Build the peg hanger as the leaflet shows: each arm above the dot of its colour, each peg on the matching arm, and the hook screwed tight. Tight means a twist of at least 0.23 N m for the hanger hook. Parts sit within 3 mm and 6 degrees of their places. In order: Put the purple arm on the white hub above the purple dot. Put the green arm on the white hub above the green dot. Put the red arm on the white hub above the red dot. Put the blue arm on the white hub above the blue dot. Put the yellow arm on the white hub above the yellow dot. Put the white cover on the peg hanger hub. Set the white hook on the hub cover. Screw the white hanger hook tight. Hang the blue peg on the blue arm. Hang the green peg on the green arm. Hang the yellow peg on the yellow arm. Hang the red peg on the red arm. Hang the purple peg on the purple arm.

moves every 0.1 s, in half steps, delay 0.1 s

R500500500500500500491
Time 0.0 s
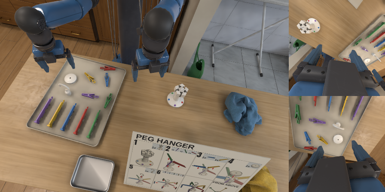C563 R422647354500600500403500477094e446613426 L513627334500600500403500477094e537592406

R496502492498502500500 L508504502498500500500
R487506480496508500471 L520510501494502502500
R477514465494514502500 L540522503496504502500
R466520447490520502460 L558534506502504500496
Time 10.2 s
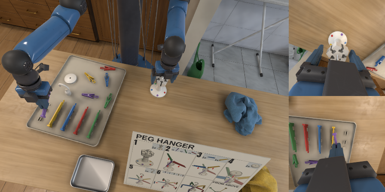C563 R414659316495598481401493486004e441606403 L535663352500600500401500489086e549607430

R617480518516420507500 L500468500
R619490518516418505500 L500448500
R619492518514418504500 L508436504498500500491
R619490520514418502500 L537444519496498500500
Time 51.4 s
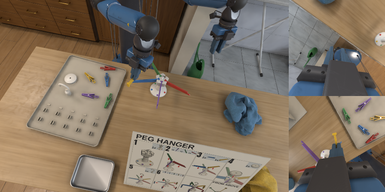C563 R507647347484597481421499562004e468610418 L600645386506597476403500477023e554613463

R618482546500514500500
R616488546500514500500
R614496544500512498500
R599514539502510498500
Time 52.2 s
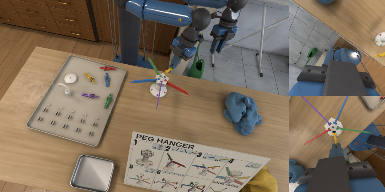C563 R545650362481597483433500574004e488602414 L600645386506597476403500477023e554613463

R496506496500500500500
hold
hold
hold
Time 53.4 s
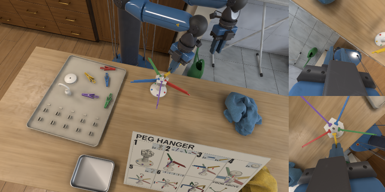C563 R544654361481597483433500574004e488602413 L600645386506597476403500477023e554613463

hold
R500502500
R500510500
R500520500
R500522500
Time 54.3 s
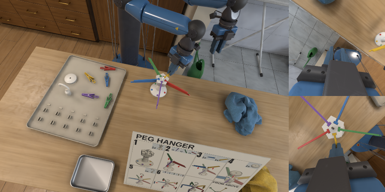C563 R545659361481597483433500574004e488602413 L600645386506597476403500477023e554613463

hold
R498502500500500500518
hold
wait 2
R500500500
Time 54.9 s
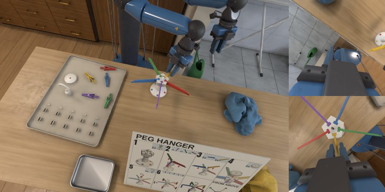C563 R544659361481597483433500574022e488602413 L600645386506597476403500477023e554613463

hold
R500490500
R500472500
R486458500502500498505
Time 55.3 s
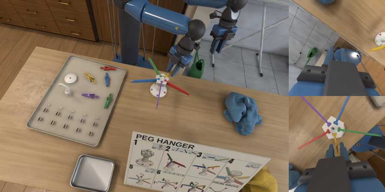C563 R544656361481597483433500574022e488602413 L600645386506597476403500477023e554613463

R462450501502498498500
R430460500504496498513
R400480501506494498500
R382500502506492498506
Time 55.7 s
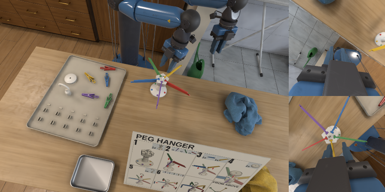C563 R530648361484598485430499572035e477607417 L600645386506597476403500477023e554613463

R378514502506492498500
R380524502506492498505
R382528500506492498500
R382528502504494496505
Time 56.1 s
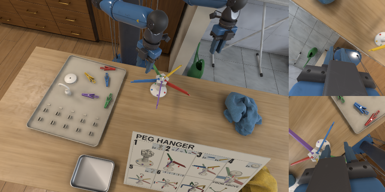C563 R504653361488599489426498567046e460612426 L600645386506597476403500477023e554613463

R382528504504494496500
R382528504506492498506
R382530502506492498500
R382530502504492498505
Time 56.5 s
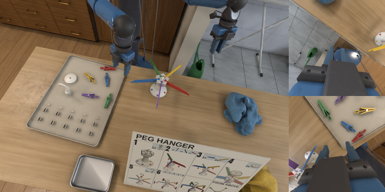C563 R478659362492599492422498563057e450613438 L600645386506597476403500477023e554613463

R382528500504494498500
R384528502504494498505
R384530502504492498500
R382530502504492498505
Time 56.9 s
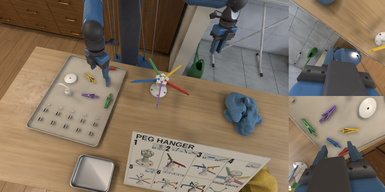C563 R453666362496600495419499558067e450613444 L600645386506597476403500477023e554613463

R380528500504492498500
R386526498506492498504
R394522497504494498500
R412518501504496498500
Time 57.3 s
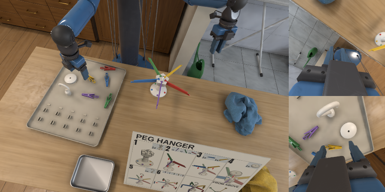C563 R428671362499600498416500554076e451613440 L600645386506597476403500477023e554613463

R438514500502496500500
R464508499
R484502501
R496500500502500500505
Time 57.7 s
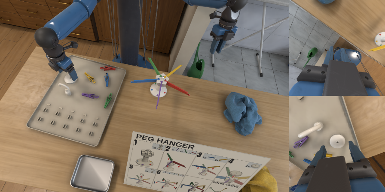C563 R419673362500600499415500552076e450613436 L600645386506597476403500477023e554613463

hold
hold
hold
R500500500500500500505
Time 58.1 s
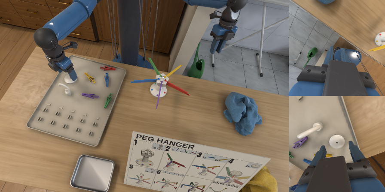C563 R419673362500600500415500552081e450613436 L600645386506597476403500477023e554613463

R500498500500500500497
hold
hold
R500500500
hold
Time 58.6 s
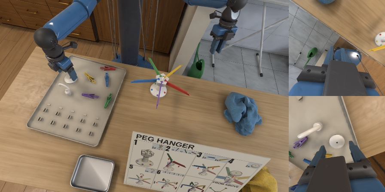C563 R419673362500600500415500552078e450613436 L600645386506597476403500477023e554613463

R500502500
R500512502
R502524502
R502534502
R500534500
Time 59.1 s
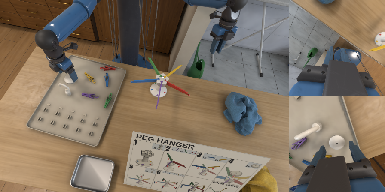C563 R419676362500600500415500552078e450613436 L600645386506597476403500477023e554613463

R500530500
R500524500
R500514500
hold
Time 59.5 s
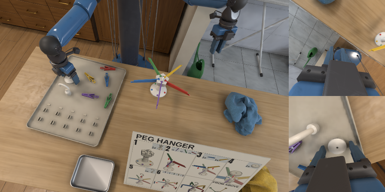C563 R419683362500600500415500552078e449613435 L600645386506597476403500477023e554613463

hold
R500498500498500500460
R500498500498500500460
R500500500500500500460
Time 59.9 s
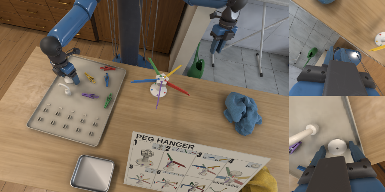C563 R419683362500600499415500552078e450613436 L600645386506597476403500477023e554613463

hold
hold
R500498500500500500460
R500498500500500500490
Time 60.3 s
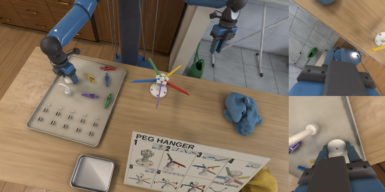C563 R419683362500600500415500552059e449613436 L600645386506597476403500477023e554613463

R500500500500500500490
R500498500500500500490
R500484500
R500470500
R500464502
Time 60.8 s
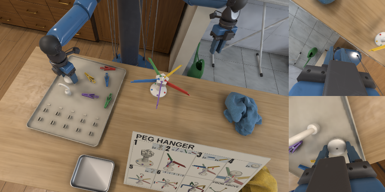C563 R419681362500600500415500552058e450613436 L600645386506597476403500477023e554613463

R500466502
R500480500
R500494500
hold
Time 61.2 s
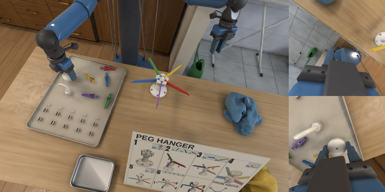C563 R419675362500600500415500552058e450613436 L600645386506597476403500477023e554613463

hold
R516494499
R536488497
R560480496
R580474493500500500500
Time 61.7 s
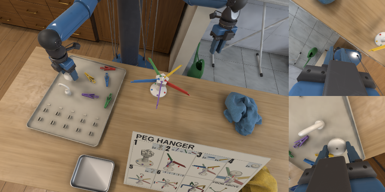C563 R424674362500600500415500552058e450613438 L600645386506597476403500477023e554613463

R598470491
R608468490
R612466490
R610464490
